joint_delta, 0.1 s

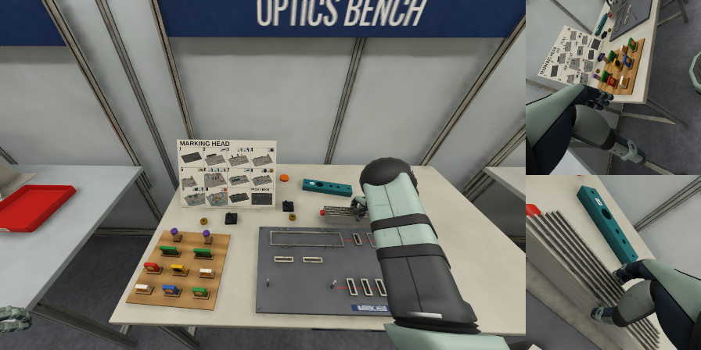R joints 108 16 -47 82 -41 14 5, 527 -505 47, -1 0 -100, 96 -28 -1, 42, tips 13 11 105, 20 66 105, 5 66 105, -9 34 49. L joints 86 102 108 96 83 -34 -144, 322 474 181, 0 0 -100, -57 82 0, 81, tips 13 10 103, 18 -89 104, 3 -90 105, -11 -90 102. Torso joints 778. Base. Head -13 40. Camera 139 -22 670, 74 -18 -65, -23 -97 0

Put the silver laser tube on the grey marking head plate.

R533490482521487487492485t503536489i498481496m500482494r500501498 L500503499501499499498500 B500500500
